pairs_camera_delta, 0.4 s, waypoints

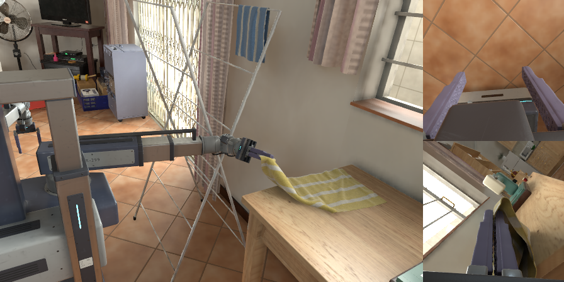R 186 55 1014, 54 19 -82, -35 94 -1, 2. L -910 42 1572, -5 90 43, 88 -16 45, 80. Camera 1343, 5 -90 -43

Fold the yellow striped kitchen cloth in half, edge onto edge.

R: position x=+68 y=-31 z=+5 rotation rx=-5.2 ry=+4.0 rz=-4.0 grip=-2 | L: position x=+0 y=+0 z=+0 rotation rx=+0.0 ry=+0.0 rz=-0.1
